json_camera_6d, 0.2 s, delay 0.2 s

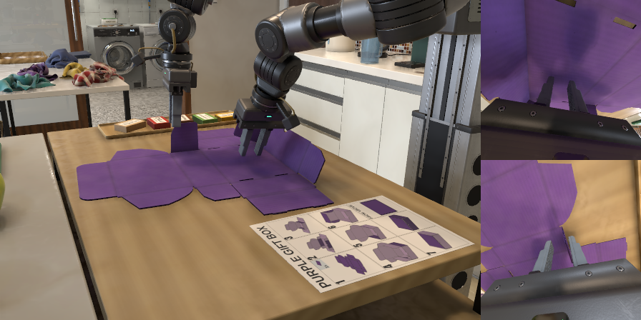R -151 -93 1065, -7 95 29, -27 -30 91, 31. L 24 -24 1030, -24 77 59, -91 3 -41, 28. Base. Camera 351, 0 -94 -33
{"right": {"position": [-0.151, -0.093, 1.065], "rotation": [-0.959, 0.017, -0.282, -0.274, -0.301, 0.913], "gripper": 0.031}, "left": {"position": [0.024, -0.024, 1.030], "rotation": [0.333, 0.640, -0.693, -0.911, 0.030, -0.410], "gripper": 0.028}, "base": [0.000, 0.000, 0.000]}

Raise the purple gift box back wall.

{"right": {"position": [-0.160, -0.080, 1.068], "rotation": [-0.932, 0.050, -0.359, -0.356, -0.314, 0.880], "gripper": 0.031}, "left": {"position": [0.025, -0.006, 1.037], "rotation": [0.335, 0.642, -0.690, -0.909, 0.028, -0.415], "gripper": 0.000}, "base": [0.000, 0.000, 0.000]}
